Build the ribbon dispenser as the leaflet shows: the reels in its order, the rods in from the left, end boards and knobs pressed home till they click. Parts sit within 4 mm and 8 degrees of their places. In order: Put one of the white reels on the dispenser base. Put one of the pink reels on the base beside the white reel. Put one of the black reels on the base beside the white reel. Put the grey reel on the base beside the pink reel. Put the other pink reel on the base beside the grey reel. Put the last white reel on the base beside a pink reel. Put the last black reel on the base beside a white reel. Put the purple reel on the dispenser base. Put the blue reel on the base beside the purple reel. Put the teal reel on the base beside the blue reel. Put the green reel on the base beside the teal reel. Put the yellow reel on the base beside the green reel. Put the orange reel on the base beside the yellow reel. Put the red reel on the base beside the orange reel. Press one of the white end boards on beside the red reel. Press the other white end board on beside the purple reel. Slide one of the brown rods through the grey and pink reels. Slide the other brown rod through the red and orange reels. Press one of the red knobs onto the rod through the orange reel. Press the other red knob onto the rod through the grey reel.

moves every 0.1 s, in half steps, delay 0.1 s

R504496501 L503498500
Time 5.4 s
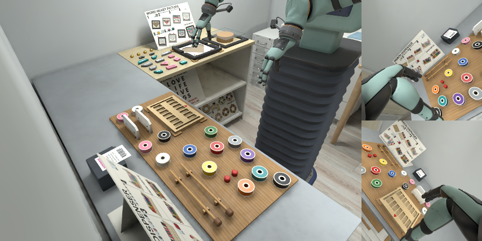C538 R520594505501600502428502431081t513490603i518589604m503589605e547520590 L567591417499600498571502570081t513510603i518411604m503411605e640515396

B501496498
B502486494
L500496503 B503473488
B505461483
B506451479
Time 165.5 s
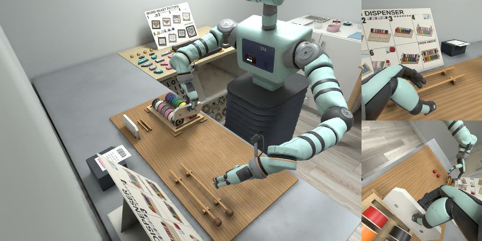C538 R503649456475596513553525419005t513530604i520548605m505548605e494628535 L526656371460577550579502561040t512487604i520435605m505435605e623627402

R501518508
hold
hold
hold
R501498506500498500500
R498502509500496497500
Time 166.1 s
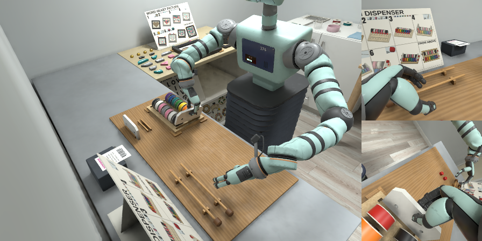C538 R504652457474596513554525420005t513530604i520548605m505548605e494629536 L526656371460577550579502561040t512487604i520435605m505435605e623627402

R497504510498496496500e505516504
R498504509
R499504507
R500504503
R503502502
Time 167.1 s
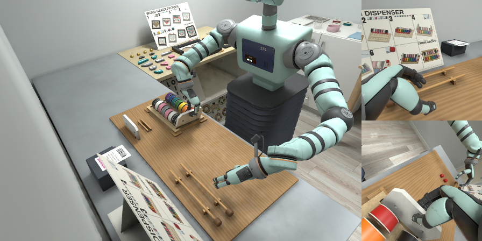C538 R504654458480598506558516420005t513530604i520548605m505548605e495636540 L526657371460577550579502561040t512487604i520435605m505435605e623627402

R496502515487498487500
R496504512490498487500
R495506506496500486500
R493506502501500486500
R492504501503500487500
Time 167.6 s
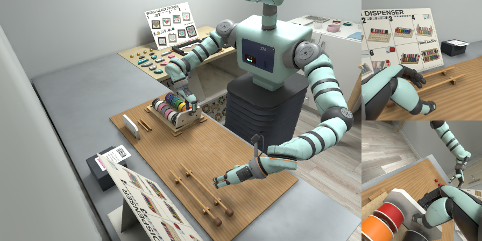C538 R502656460494600497560501420005t513530604i520548605m505548605e496641544 L526656371460577550579502561040t512487604i520435605m505435605e623627402

R493504502502500491500t502513495i498493497
R493506502502500494500
R495506503502500497500
R498504503
R499506504
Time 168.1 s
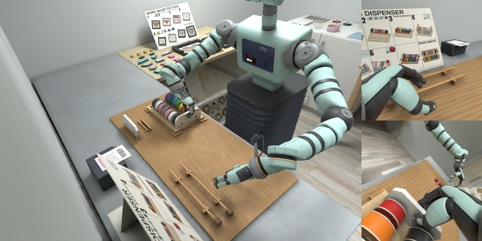C538 R501658460500600499560499420005t513530604i519548605m505548605e496641544 L526656371460577550579502561040t512487604i520435605m505435605e623627402

R500506503
R500506503
hold
R500504503
R500496503
hold
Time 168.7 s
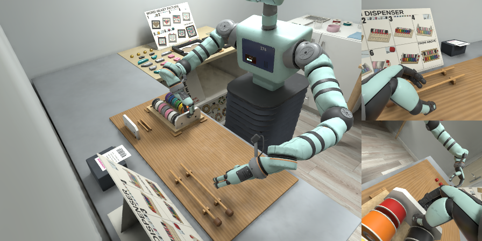C538 R501658460500600499560499420005t513530604i519547605m505547605e496641544 L526657371460577550579502561040t512487604i520435605m505435605e623627402

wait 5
R500496503
hold
hold
hold
R500498503t501507498i500497499m500497499
R500500503t500499500i500499500m500499500
Ri500501500m500501500
Rt500498500i500502500m500502500
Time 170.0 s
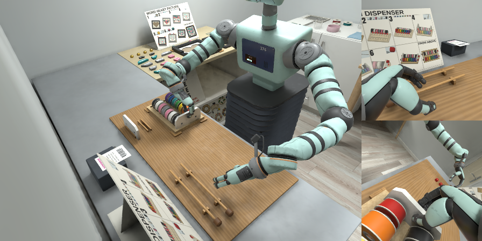C538 R501658460500600499560499420008t513528604i520549605m505548605e496641544 L526656371460577550579502561040t512487604i520435605m505435605e623627402

Rt500498500i500503500m500503500
Rt500498500i500503500m500503500
Rt500494500i500507500m500508500
hold
Ri500505500
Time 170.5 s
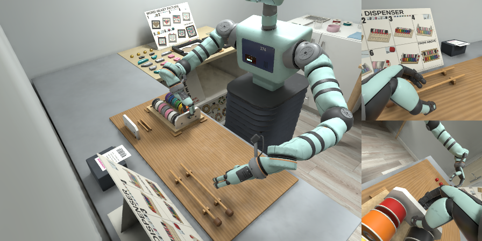C538 R501658460500600499560499420021t513522604i520556605m505556605e496641544 L526656371460577550579502561040t512487604i520435605m505435605e623627402

hold
hold
R500496503t500497500i500503500m500503500
R500486503t500496500i500505500m500504500
R502476504
R500460503
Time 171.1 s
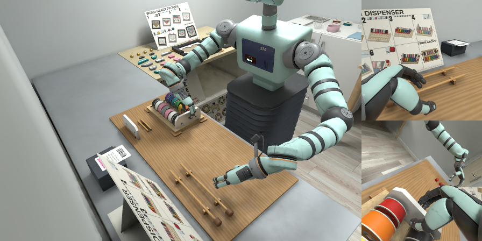C538 R501656460499600499560499420030t512518604i520561605m505561605e495639544 L526656371460577550579502561040t512487604i520435605m505435605e623627402

R496450502500502500500
R482452501500516500500
R464464500500530500500
R453474498501538498500
R446482498500540500500
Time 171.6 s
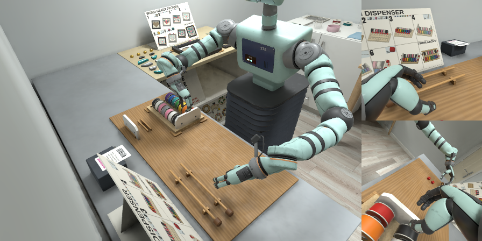C538 R495646459500600499547500412031t512518604i520562605m505561605e492632544 L526656371460577550579502561040t512487604i520435605m505435605e623627402

R446486498500538500500
R446490498500538500500
R446494498499538502500
R446496498500538503500e501496496
R446496498502540501500
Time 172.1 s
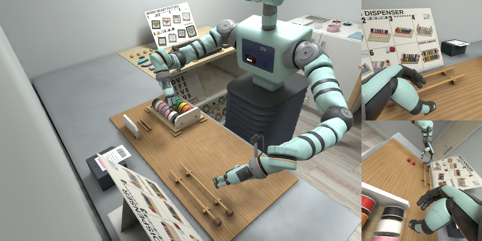C538 R480644458500600500512500401031t512518604i520562605m505561605e490630545 L526656371460577550579502561040t512487604i520435605m505435605e623627402

R445496495500540500500
R444498496499538502500
R446500498500538503500
R446500498500540503500
R444500496499540502500
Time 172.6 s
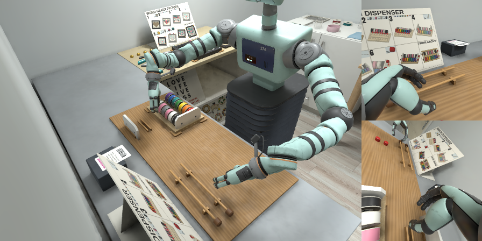C538 R463645455500600501472501404031t512518604i520562605m505561605e490626543 L526656371460577550579502561040t512487604i520435605m505435605e623627402

R447500496500538500500
R447502496502538501500
R444504496500540503500
R446504498500540503500
R446508498500538503500
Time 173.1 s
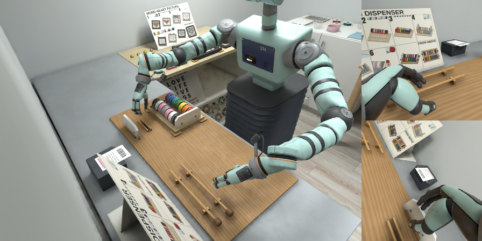C538 R447646454501600502439502421031t512518604i520562605m505561605e491621537 L526656371460577550579502561040t512487604i520435605m505435605e623627402

R447512496500538503500
R454518497502534501500
R466520498502528501500
R483512502500518503500
hold
